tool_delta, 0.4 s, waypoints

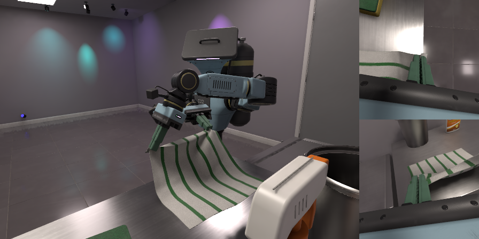R 98 220 722, 39 35 -85, -91 -1 -42, 2. L -82 224 557, -46 86 -24, -46 1 89, 2. Camera 1262, -1 25 97, 100 3 0

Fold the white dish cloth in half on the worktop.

R557480431500500500502 L520546424500499501503
